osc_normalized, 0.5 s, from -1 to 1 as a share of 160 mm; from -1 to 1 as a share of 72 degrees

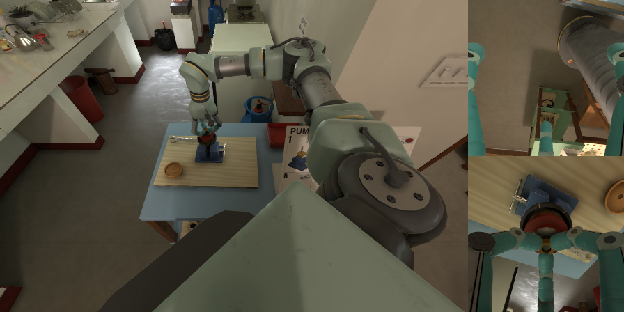R 529 -301 161, 0 0 -100, 73 68 0, 13, tips 0 -14 132, 13 7 133, -12 7 133. L 421 231 428, 0 0 -100, 0 -100 0, 142, tips 0 82 147, 71 -41 147, -71 -41 147. Base. Head -41 53. Camera 83 -50 665, 45 -40 -80, -66 -75 0

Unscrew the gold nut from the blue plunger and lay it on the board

[0.002, -0.001, 0.001, 0.000, 0.002, 0.520, 1.00, 0.000, 0.000, 0.000, 0.000, 0.000, 0.000, 0.000, 0.000, 0.000, 0.000, 0.000, 0.000, 0.000, 0.000, 0.000, -1.00, 0.000, 0.000, 0.000, 0.000, 0.000, 0.000, 0.000, 0.000, 0.000, 0.000, 0.000, 0.000, 0.000, 0.000]
